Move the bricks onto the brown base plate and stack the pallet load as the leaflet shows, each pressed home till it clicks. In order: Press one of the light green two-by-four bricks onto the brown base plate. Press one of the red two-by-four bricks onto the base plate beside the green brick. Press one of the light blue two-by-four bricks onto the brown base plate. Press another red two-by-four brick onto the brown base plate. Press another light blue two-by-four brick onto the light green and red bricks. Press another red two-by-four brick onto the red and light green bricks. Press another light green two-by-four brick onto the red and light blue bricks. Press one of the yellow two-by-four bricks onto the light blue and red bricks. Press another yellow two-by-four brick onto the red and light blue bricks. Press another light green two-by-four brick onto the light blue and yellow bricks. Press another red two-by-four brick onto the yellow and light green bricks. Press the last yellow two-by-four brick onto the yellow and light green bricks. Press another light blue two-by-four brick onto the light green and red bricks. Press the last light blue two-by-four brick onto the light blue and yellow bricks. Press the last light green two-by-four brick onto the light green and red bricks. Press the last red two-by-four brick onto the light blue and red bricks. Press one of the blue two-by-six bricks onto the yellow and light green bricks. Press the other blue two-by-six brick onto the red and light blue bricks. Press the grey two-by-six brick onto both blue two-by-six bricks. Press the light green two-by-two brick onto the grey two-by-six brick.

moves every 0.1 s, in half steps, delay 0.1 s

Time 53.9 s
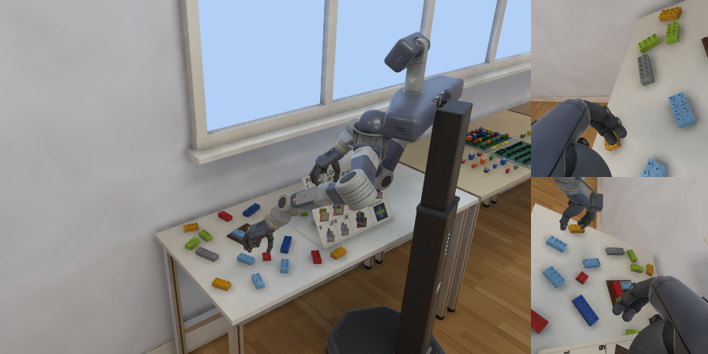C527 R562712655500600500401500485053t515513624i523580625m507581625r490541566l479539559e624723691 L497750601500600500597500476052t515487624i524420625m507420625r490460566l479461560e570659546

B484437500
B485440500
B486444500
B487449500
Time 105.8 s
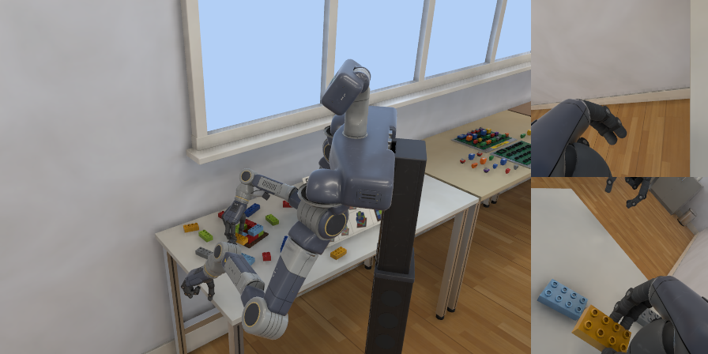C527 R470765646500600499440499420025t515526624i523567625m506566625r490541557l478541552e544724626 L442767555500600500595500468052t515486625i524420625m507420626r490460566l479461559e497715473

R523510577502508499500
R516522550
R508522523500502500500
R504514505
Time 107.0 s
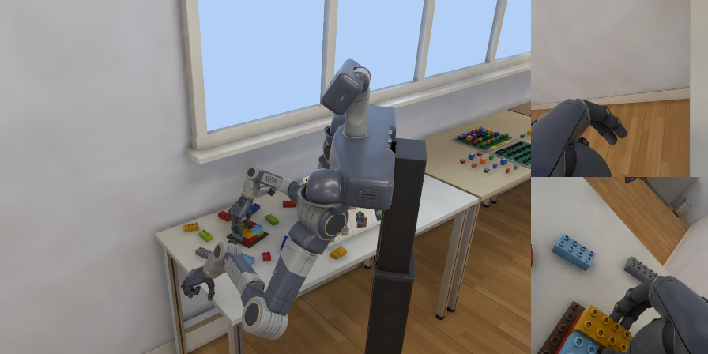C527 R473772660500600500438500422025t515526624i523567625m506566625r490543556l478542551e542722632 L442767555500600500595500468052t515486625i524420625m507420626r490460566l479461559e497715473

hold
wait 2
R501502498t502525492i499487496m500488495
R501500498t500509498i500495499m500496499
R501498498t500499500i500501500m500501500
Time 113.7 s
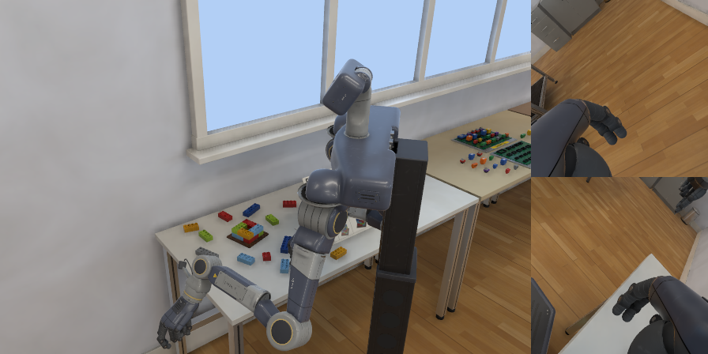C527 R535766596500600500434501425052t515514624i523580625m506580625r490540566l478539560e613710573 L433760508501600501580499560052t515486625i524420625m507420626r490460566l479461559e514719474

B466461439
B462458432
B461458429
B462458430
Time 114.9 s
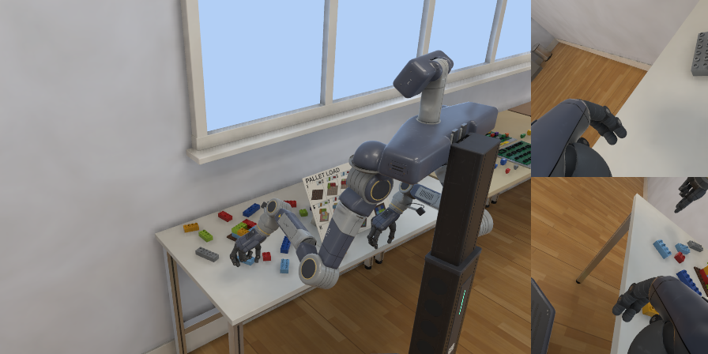C527 R610766626499600500408499461052t515514624i523580625m506580625r490540566l478539560e666710572 L480759590500600500598500520052t515486625i524420625m507420626r490460566l479461559e535719523

B522521464
B529527451
B536531441
B540535434
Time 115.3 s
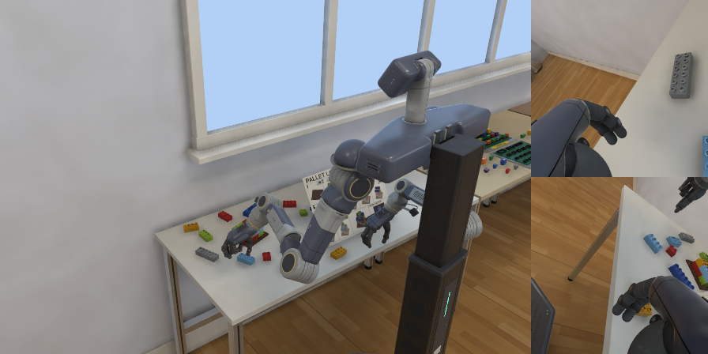C527 R602766627500600500404500473052t515514624i523580625m506580625r490540566l478539560e648710567 L469759608500600500600500507052t515486625i524420625m507420626r490460566l479461559e511719537

B543537429
B543537428
B542536430
B539534435
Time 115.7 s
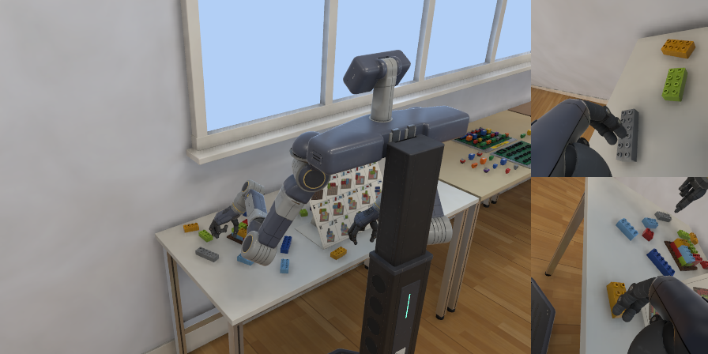C527 R590766633500600500400500494052t515514624i523580625m506580625r490540566l478539560e622710563 L456760643500600500599500485052t515486625i524420625m507420626r490460566l479461559e482719564

B534530443
B528525454
B520519466
B512511479
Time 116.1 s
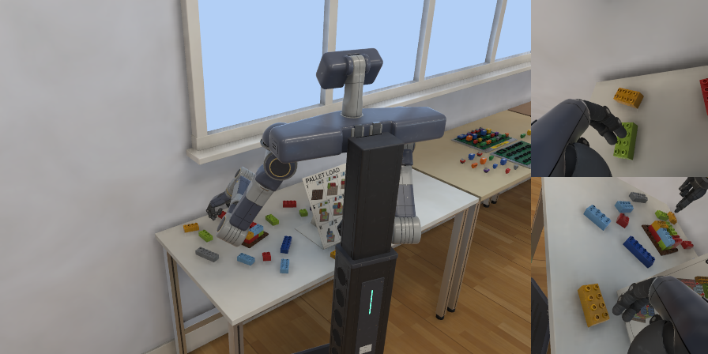C527 R582766638500600500401500511052t515514624i523580625m506580625r490540566l478539560e604710564 L451760670500600499595500469052t515486625i524420625m507420626r490460566l479461559e467719586

hold
hold
hold
hold
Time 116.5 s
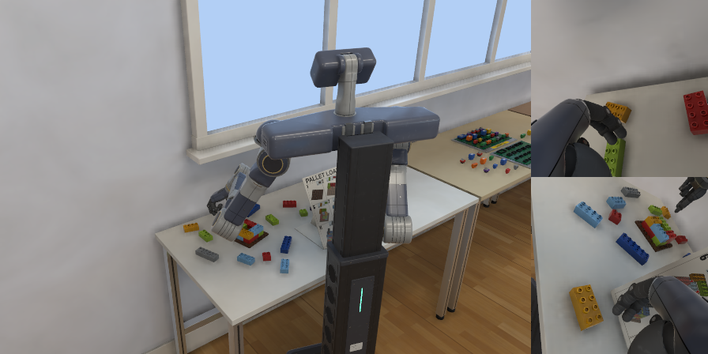C527 R582766639500600500401500513052t515514624i523580625m506580625r490540566l478539560e603710564 L452759674500600500594500467052t515486625i524420625m507420626r490460566l479461559e466719587

hold
hold
hold
hold
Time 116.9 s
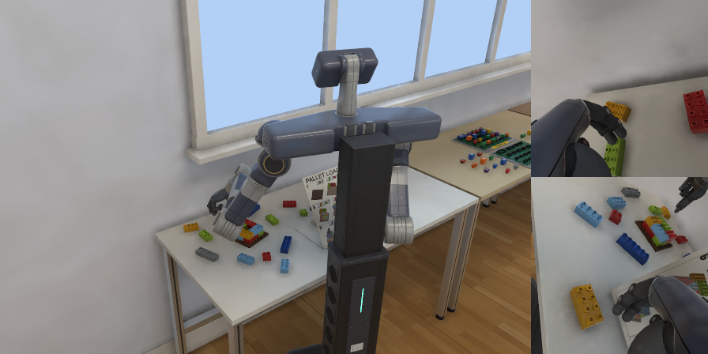C527 R582766639500600500401500513052t515514624i523580625m506580625r490540566l478539560e603710564 L451760674500600499594500467052t515486625i524420625m507420626r490460566l479461559e465719588

R494502492500484500500t500498500i500502500m500502500 L490504491500480500500
R484506489500466500500t500490500i500510500m500510500 L475514485500458500500
R477508487500454500500t500485500i500515500m500515500 L467520485500448500500
R473510484500450500500 L462520481499442502500e501498534
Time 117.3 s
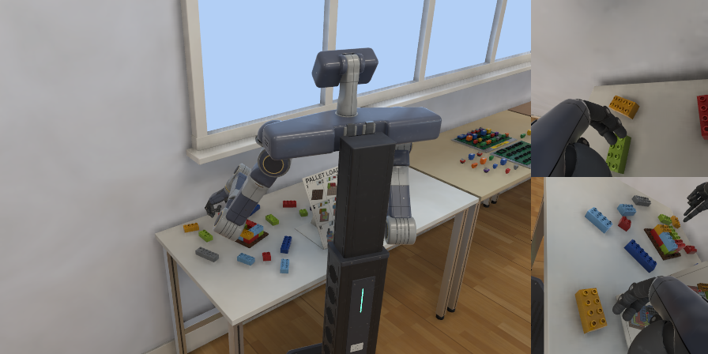C527 R579767637500600500400500496064t515508624i523587626m506587625r490540566l478539560e608714568 L448762672501600500599499487052t515486625i524420625m507420626r490460566l479461559e467720591

R473510484500448500500 L460520479499440502500e497494534
R474508482499446502500m500501500 L460520479500440500500e498494537
R474508482499448502500 L462522479500440500500e497492539
R473510484500450500500 L462520481499442502500e496490538
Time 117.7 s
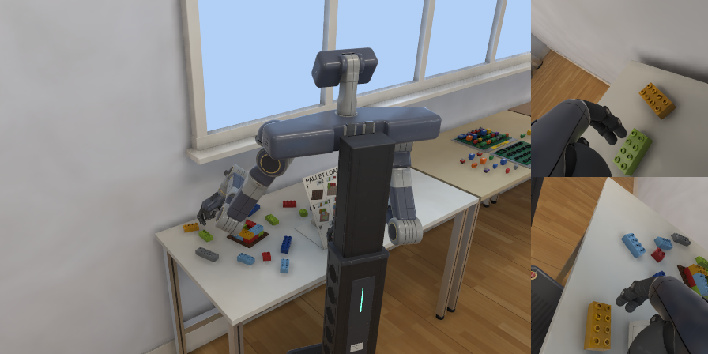C527 R573769634500600500410500457082t515498624i523595625m506595625r490540566l478539560e614720577 L439767668501600500594500533052t515486625i524420625m507420626r490460566l479461559e467718599

R479510488500458500500 L469520483499452502500e497490532
R486510490500470500500 L479518488500464500500e497492524
R494506492500486500500 L490510493502480501500
R499502496
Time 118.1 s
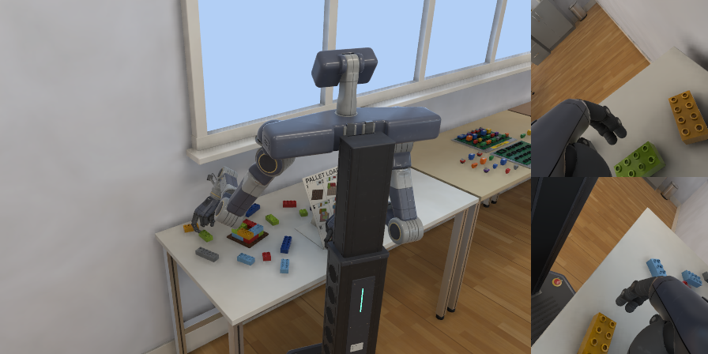C527 R568771632500600500426500433082t515498624i523595625m506595625r490540566l478539560e617723584 L433771665500600500578500562052t515486625i524420625m507420626r490460566l479461559e466717605

R502500499499500502500
hold
R502500501500500500500
hold
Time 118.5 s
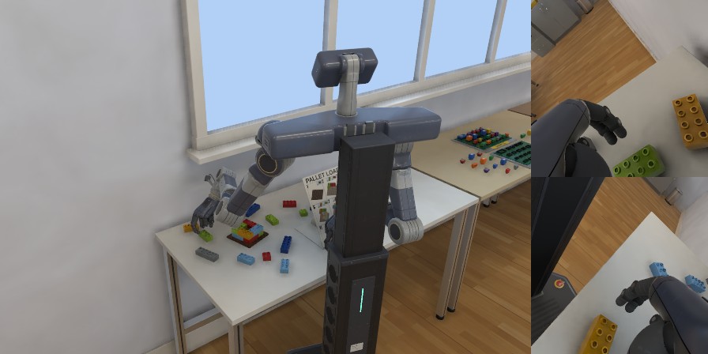C527 R569771632500600500426500433082t515498624i523595625m506595625r490540566l478539560e616723584 L432771665500600500578500563052t515486625i524420625m507420626r490460566l479461559e466717605

hold
R503516497t500506500i500495500m500495500 L505514497t500495500i500505500m500505500
R505532497 L510530494500502500500
R506534500t500506500i500495500m500495500 L507534496t500495500i500505500m500505500
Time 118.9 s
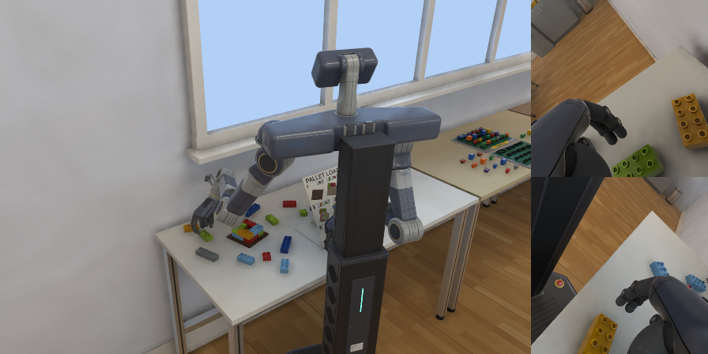C527 R569774631500600500426500433076t515501624i523592625m506592625r490540566l478539560e617723584 L433774665500600500578500562047t515484625i524423625m507422626r490460566l479461559e468718604

R504528499t500506500i500495500m500495500 L505528497t500495500i500505500m500506500
R502516499t500506500i500495500m500495500 L502516499t500495500i500505500m500506500
Rt500505500i500495500m500495500 Lt499495499i500505500m500506499
Rt500505500i500495500m500495500 Lt499494499i500505500m500506499
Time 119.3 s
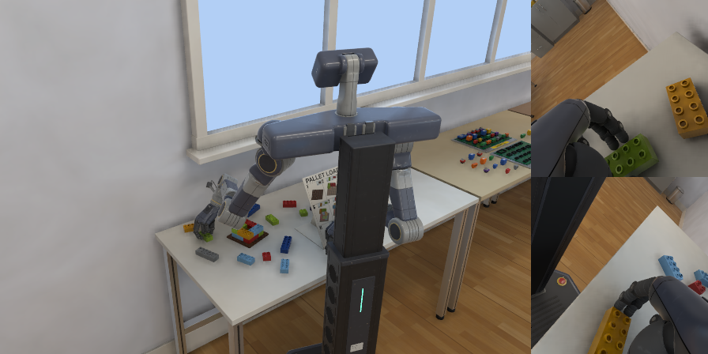C527 R569779632500600500426500433063t515508624i523586625m506586625r490540566l478539560e617723584 L433779664500600500579500562034t516478625i524429625m507430625r490460566l479461559e469718605

Rt500500501i501500500m500495500 Li500505500m500505500
Rt501513499i500495500m500495499r500500499l501500499 Lt500501500i500505500m500499500
Rt502527496i499489499m500490498r500500497l501500497 Lt501493499i500502499m499502499
Rt503537492i499483498m500485496 Lt502479495i499507498m499508497r500499498l501499498
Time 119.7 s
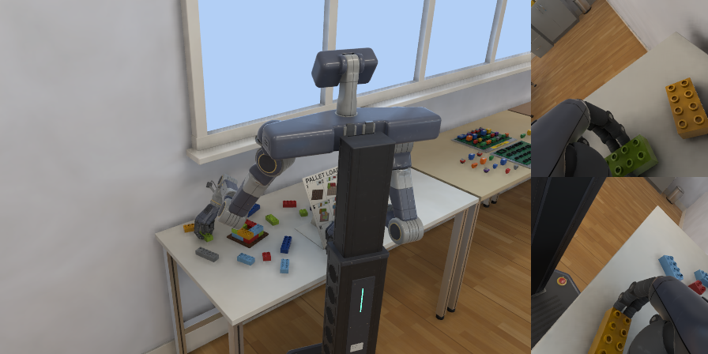C527 R569779632500600500426500433059t515510624i524584625m506584625r490540565l479539559e617723584 L433779664500600500579500562030t515477625i524433626m507432625r490460566l479461559e469718604

Ri499482498m500483496r500500497l501500497 Lt504468489i498513496m499514495r500500497
Rt502535492i499480498m499481496r500500497l501501497 L505492497500502500500t504468488i498516495m500516494r500500497l501500497
L522468496500516500500t503468487i498518494m500517493r500500497l500500497
Rr500500497l500500498 L541444495500532500500r500500497
